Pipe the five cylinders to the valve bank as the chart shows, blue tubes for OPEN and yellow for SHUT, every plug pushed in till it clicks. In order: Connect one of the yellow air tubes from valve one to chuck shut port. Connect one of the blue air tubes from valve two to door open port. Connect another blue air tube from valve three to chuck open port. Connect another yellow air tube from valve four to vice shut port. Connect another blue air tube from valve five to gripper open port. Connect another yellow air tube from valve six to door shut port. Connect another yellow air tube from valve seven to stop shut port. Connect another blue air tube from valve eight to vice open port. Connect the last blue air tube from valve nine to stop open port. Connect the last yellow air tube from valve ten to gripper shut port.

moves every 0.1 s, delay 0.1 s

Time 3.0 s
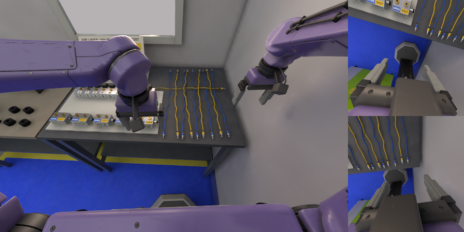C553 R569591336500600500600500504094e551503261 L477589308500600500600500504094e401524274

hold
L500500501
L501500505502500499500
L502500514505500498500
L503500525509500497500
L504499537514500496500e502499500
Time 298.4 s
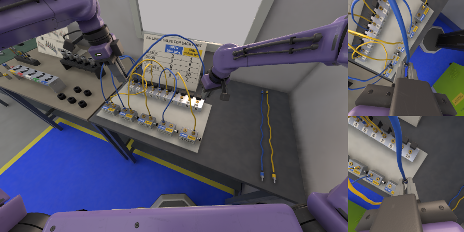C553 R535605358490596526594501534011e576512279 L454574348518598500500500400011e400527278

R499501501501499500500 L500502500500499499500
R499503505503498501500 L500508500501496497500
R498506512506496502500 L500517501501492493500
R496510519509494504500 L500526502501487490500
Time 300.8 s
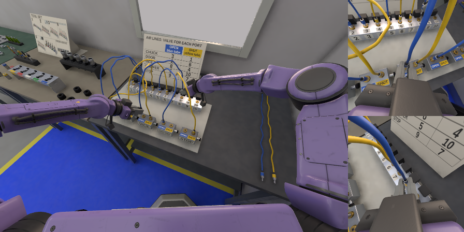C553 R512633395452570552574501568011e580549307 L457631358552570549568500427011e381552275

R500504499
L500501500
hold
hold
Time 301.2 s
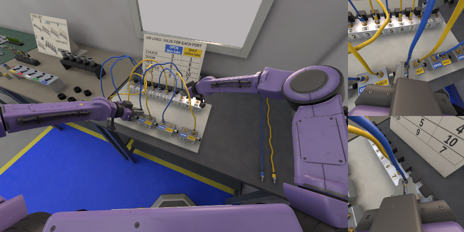C553 R511635395452570552574501567011e579551308 L457634358552570549569500427011e382552276

L500500500
R500501499 L500502500
R500505499 L500505500
R500508499 L500509500
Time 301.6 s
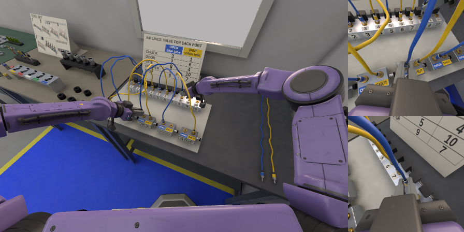C553 R512635395452570552574501567011e579551308 L457634358552570549569500427011e382552276

R499511500 L500511500
R499510500 L500511500
R499508500 L500509500
R500505499 L500507500
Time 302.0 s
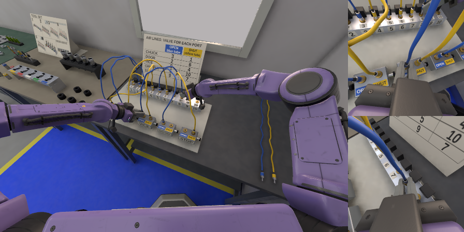C553 R511638395452570552574501567011e578552309 L457637358552570549569500427011e383553278

R500504499
hold
hold
hold
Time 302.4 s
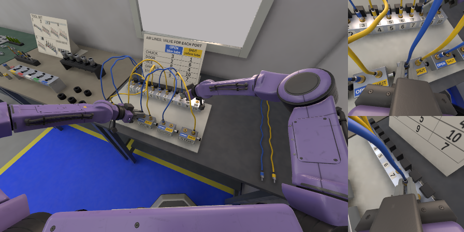C553 R511639395452570553574500567011e578553310 L457638359552570549569501427011e383553279

R500506499 L500505500
R500510499 L500509500
R500514499 L500513500
R500515498 L500515500
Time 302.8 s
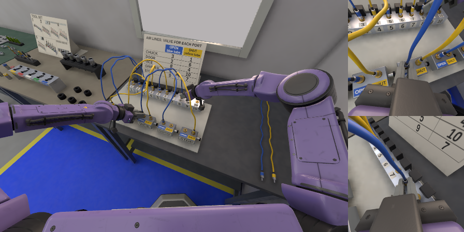C553 R511640395452569553574500567011e578553310 L457639359552570550569501427011e383553279

hold
L500512501
R499511499
R499509499
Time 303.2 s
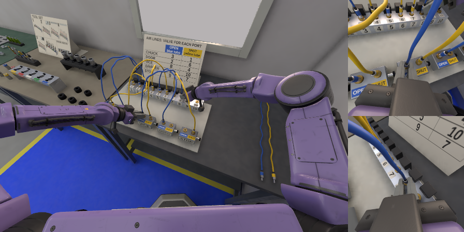C553 R511641396451569554574500567011e578555311 L457640359552569550569501427011e384553281

R499507498 L500508500
R499504498 L500505500
R500501498 L500502500
R500499498 L500500500
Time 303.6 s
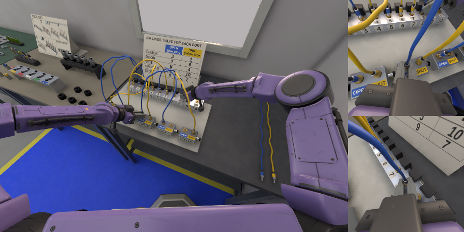C553 R511641395451569554574500567011e578554310 L457640359552569550569501427011e384553280

hold
hold
hold
R500498498499500500514 L500500500500500501514
R500498498499500500508 L500500500500500501508
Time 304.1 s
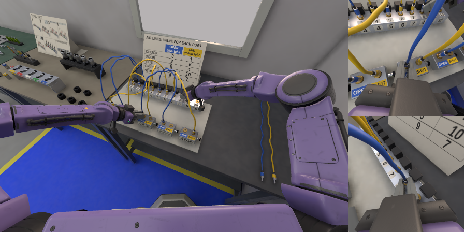C553 R511641395452570553574500567011e578554309 L457640358552570549569500427011e384553279

hold
hold
R501500500 L500499500
R504495496 L496494496
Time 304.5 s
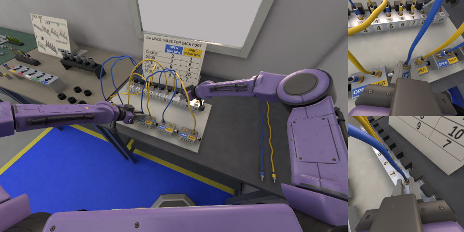C553 R511640395452570552574501567019e578554310 L457640358551570549569501427019e384552280

R508488492 L491487492
R513477485500499499500 L487477487499501500500
R517469480499499498505 L484468483499502501505
R518465476497498497500 L485464480498505502500
